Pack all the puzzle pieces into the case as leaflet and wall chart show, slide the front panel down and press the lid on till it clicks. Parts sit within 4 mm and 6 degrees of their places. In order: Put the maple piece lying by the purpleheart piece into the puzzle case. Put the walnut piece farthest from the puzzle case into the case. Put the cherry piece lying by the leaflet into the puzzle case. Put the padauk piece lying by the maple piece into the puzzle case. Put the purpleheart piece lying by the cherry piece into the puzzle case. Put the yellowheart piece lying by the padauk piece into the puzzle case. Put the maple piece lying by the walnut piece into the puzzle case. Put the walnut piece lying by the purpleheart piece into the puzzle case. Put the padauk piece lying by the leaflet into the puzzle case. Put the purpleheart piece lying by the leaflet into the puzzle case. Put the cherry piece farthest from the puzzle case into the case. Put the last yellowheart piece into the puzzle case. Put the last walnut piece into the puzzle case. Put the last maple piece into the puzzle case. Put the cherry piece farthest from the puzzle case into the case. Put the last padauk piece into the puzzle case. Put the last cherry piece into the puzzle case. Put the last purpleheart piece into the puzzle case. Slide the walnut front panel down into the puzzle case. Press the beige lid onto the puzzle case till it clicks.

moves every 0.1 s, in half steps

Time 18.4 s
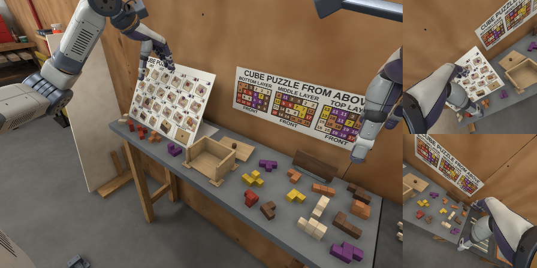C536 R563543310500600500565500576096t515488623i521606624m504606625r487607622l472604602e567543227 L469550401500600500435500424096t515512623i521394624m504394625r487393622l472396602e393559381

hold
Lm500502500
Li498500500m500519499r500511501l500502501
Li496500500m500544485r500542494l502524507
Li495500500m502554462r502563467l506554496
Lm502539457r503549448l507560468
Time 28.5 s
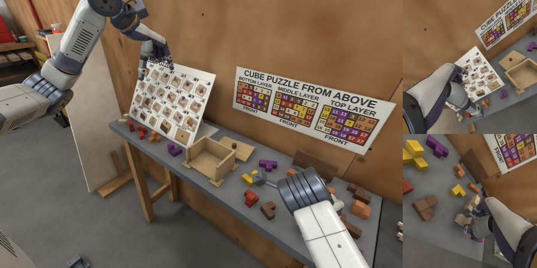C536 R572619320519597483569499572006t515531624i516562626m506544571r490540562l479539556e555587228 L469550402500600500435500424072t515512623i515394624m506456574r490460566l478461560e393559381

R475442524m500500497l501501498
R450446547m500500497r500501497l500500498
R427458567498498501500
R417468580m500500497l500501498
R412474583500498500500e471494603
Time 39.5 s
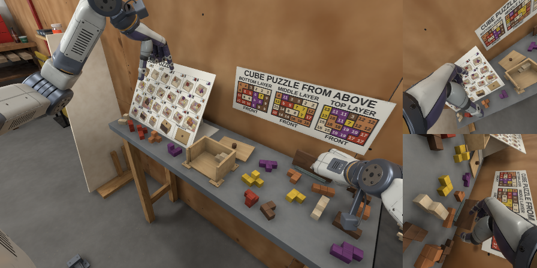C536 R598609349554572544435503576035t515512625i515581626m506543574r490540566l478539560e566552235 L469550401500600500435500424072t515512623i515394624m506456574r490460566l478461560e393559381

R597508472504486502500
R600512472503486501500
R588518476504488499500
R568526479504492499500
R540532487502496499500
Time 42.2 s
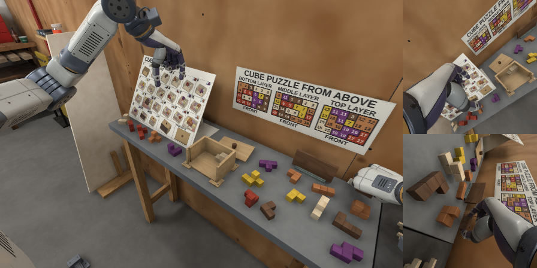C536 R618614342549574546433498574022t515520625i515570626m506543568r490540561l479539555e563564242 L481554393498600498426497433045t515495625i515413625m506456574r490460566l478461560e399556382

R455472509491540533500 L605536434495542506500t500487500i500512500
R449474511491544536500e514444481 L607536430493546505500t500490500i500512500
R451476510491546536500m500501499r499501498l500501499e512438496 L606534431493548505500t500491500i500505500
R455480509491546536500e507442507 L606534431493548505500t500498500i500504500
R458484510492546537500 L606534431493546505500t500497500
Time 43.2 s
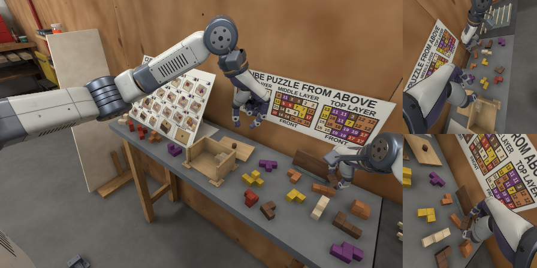C536 R594605345510599503513496599022t515520625i515570626m506544566r490542558l478541553e565539243 L533572359485599495401485500015t515474624i516433625m506456573r490460566l479461559e443557367

R467488508489544540500 L537514477500510500500
R470488506487542541500 L520506486
R467490506485538542500 L507502495
R469490504485538542500
R469492504486538544500
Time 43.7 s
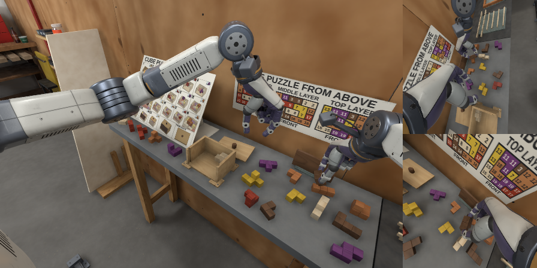C536 R584602346472596494546518587022t515520625i515570626m506544566r490542558l478541553e563536250 L538573356484599496401484504020t515478624i515429626m506456574r490460566l479461560e448557364

R469492504486538544500 L500500500
R469492504486538544500
R471494503486538544500
R470494502486538544500e495502518
R468492503485538542500
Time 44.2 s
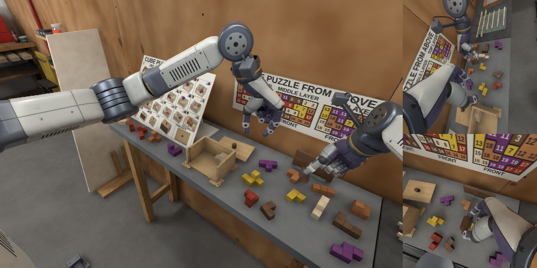C536 R575600347436577500559549563022t515520625i515570626m506544566r490542558l478541553e562538255 L538573356484599496401484504020t515478624i515429626m506456574r490460566l479461560e448557364

R467492501485538542500
R467494501486538544500
R466494500486538544500
R464494501486538544500
R461494500486538544500
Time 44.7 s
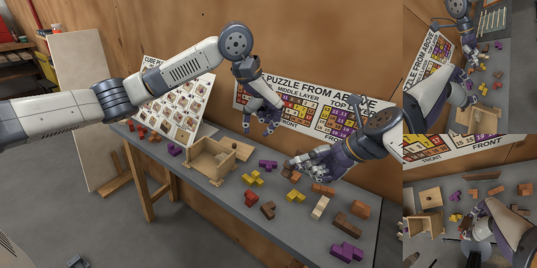C536 R565597349414548519552578535022t515520625i515570626m506544566r490542558l478541553e562540254 L538573356484599496401485504020t515478624i515429626m506456574r490460566l479461560e448557364

R461494500486538544500
R460494499486536544500e508508477
R456494499486538544500e509506472
R454492500486538544500e509516464
R451492500486538544500e510526462
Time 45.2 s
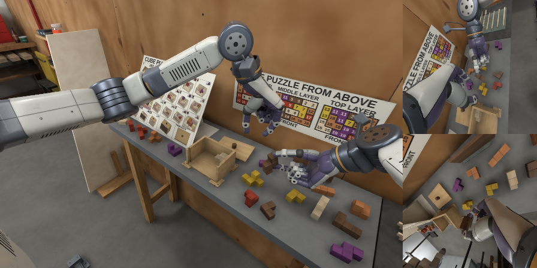C536 R553594350413518545525596510022t515520625i515570626m506544566r490542558l478541553e565543247 L538574356484599496401485504020t515478624i515429626m506456574r490460566l479461560e448557364

R448490499486538544500e509532457
R447488500487536541500e507526461
R446488499487532538500e505526465
R450488501491528533500e503522466
R460492501493520525500e502514474
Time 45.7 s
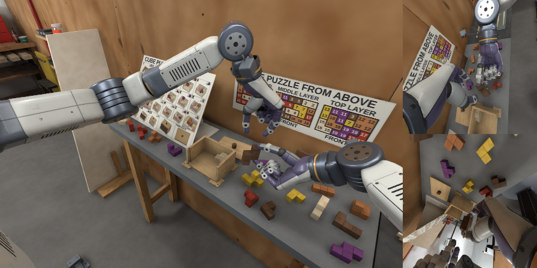C536 R540590351429496570491600496022t515520625i515570626m506544566r490542558l478541553e566550237 L538573356484599496401485504020t515478624i515429626m506456574r490460566l479461560e448557364

R477494502495512513500
hold
hold
hold
L496512501
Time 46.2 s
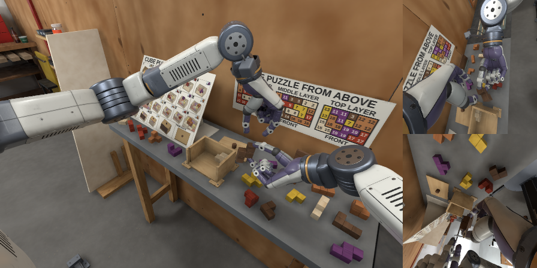C536 R538589351433493574485599495022t515520625i515570626m506544566r490542558l478541553e566550236 L538573356484599496401485504020t515478624i515429626m506456574r490460566l479461560e448557364

L493526500499502498500
L491536501
L492538498499502498500t500494500i500506500
L494534499
L496524498t500494500i500506500
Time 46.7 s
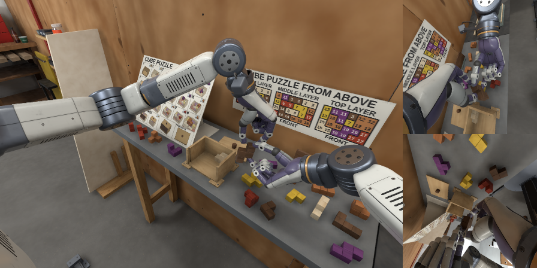C536 R538589351433493574485599495022t515520625i515570626m506544566r490542558l478541553e566550236 L536582356485599495401486506013t515473624i515434626m506456574r490460566l479461560e444563365

L499512498t500495500i500506500
L500504500t500496500i500506500
Lt500496500
Lt500499500
Lt500494498i501508497m500500498r500500498l500500498
Li501509497m500500497r500500497
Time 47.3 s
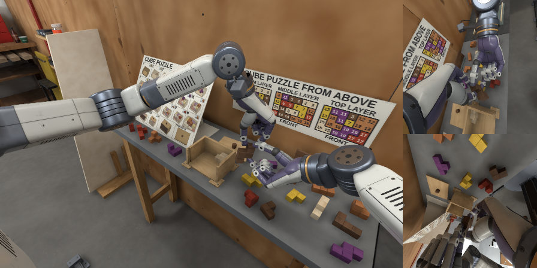C536 R538589351433493574485599495022t515520625i515570626m506544566r490542558l478541553e566550236 L536583356485599495401486506007t515470625i515438626m506456574r490460566l479461559e444564365

Rt501506499i501494499 Lt500492498i501509498m500500497r500500497l501500497
Rt500502500i500498500 Lm500500497r500500497
R502500499t500499500i500501500 Lm500500497r500500497l501500498
Rt500497500i500503500 Lm500500497r500500497l500500498
R505500497t500495500i500505500
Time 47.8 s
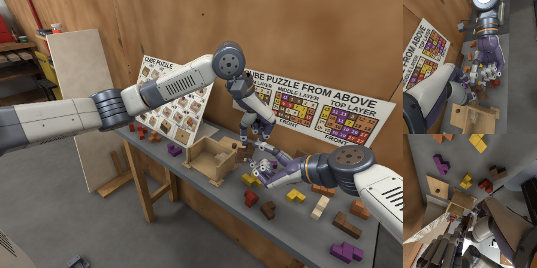C536 R538589351433493574485599495025t514518625i515573626m506544566r490542558l478541553e566550236 L536583356485599495401486505007t515469625i515439626m506456569r490460561l479461555e444564365

R516502481t500493500i500509499m500499504r500500502l500500502 Lt501492498m500500497r500499498l500499498
R529504468502498499500t500497500i500506499m500500506
R532504466503492491500m500500506r501497504l501499505
R532502468506484481500i500499500m500500504r501497504 L498502501501502497500m500500499r499499499l500499499
R527496472508476473500i500499500m500500503l501499504 L489510515501508497500
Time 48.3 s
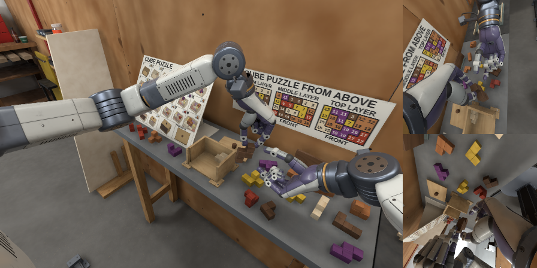C536 R544590344428496569492600497033t514514625i515580625m506544572r490539562l479540557e567550231 L536583356486599496401486506007t515470625i515439626m506456566r490459559l479459553e444564365

R526496470509470464500r500500502l500500502 L477518533499514496500
R523492470510466459500m500500501l500500501 L468528549498526494500
R520492469512462458500r500501501 L463532555500536493500
R516490470512462458500r500501501e501474494 L457536561500544490500
R511490470512464458500e502470492 L455538565499546488500
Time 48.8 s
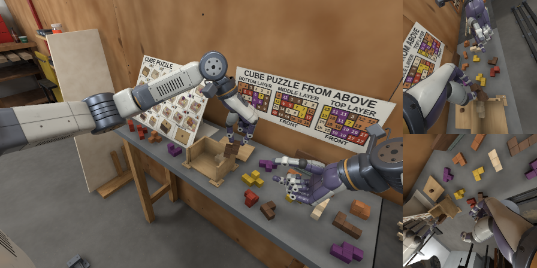C536 R549589335413519545526596510032t514514625i515579625m506544574r491540565l479540559e567545229 L528590368491600499405492531007t515470625i515439626m506456566r490458558l478459553e435569369

R508488470511464456500r499500501 L455538565499546488500
R507488471511462456500 L457538561500544490500
R505488472511462456500 L464536554500536490500
R505488472512464458500 L472538544500528493500
R502488472512464458500 L481538525501516497500
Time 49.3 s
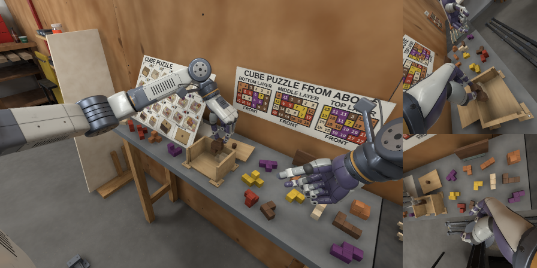C536 R551587326416551520554577533032t514514625i515579625m506544574r490540565l479540559e567539225 L518600383500600500422500562007t515470625i515439626m506456566r490458558l478459553e429572371

R502486472512464458500 L492532510
R499488471512462458500 L498520501500502500500
R499488471512462458500
R498488470511464456500
R497486468511464456500e496482469
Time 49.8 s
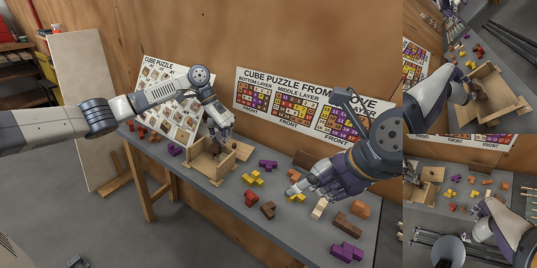C536 R552585318438579502564548560032t514514625i515579625m506544574r490540565l479540559e567536218 L517605384501600499424501565007t515470625i515439626m506456566r490458558l478459553e428574370

R496488469512464458500e494484460
R496488466512462458500 Le498494504
R497490463512462458500
R497488461512464458500
R496488459510466459500
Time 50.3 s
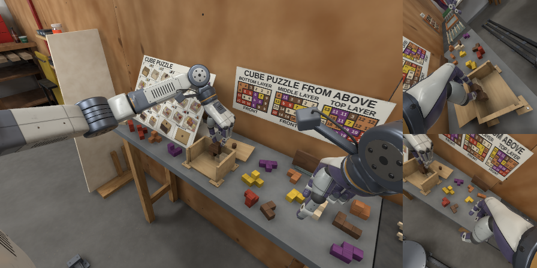C536 R553583308474597497552517584032t514514625i515579625m506544574r490540565l479540559e565534207 L517605384501600500424501565007t515470625i515439626m506456566r490458558l478459553e428573371

R498488458510468462500
R497490461508472470500
R499492467506478477500
R501496480503488486500
hold
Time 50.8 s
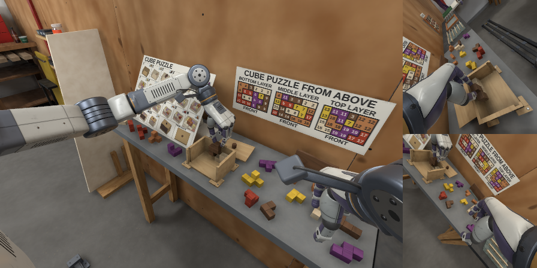C536 R553581300500600500535500594032t514514625i515579625m506544574r490540565l479540559e561536195 L517605384501600500424501565007t515470625i515439626m506456566r490458558l478459553e428573371

R500500500500500500500
hold
hold
R500500500 L500500500498508501500
L500500500497514502500
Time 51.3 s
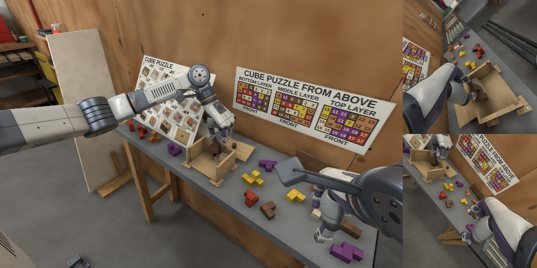C536 R553580300500600500535500594032t514514625i515579625m506544574r490540565l479540559e561536195 L517605384500600499425501566007t515470625i515439626m506456566r490458558l478459553e429572371

L502504499497512502500
L500510500
L500520500
L500528500
L500526500
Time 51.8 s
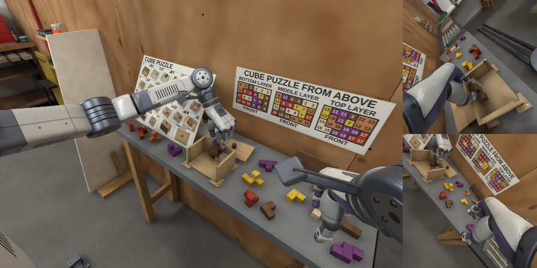C536 R553581300500600500535500594032t514514625i515579625m506544574r490540565l479540559e561536195 L517609384499600497428501570007t515470625i515439626m506456566r490458558l478459553e431573370

L500518500
L502508499
L503504498
hold
hold
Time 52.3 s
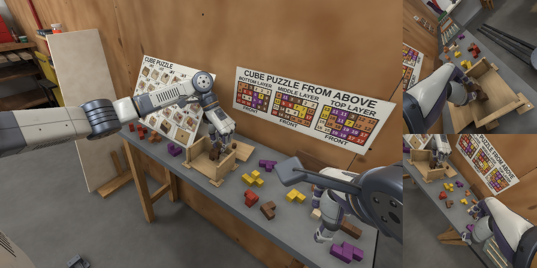C536 R553581300500600500535500594032t514514625i515579625m506544574r490540565l479540559e561536195 L517611384499600498428501570007t515469625i515439626m506456566r490458558l478459553e431574369

hold
L501500497
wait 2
Lt502494499i501506498
Lt500498500i500502500
Lt500501500i500499500
L500498500t500503500i500497500
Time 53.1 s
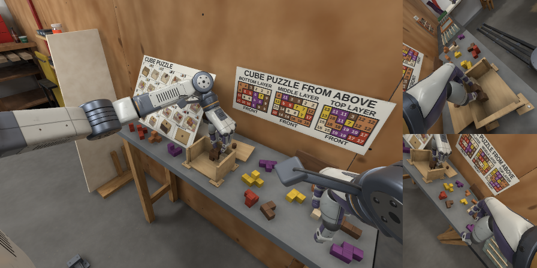C536 R553581300500600500535500594032t514514625i515579625m506544574r490540565l479540559e561536195 L517611383499600498428501570009t515471625i515438626m506456566r490458558l478459553e431574369

L499498498t500505499i499495499
L489494491507502495500t500506499i499492499m500500502r500501503l500501502
L476494480513504491500t500502500i500495500m500499504r500501505l500502503
L465496471521508485500t500499500i500498500m500501507l500501502
L458502468528512481500i500501500r500500504l500500502
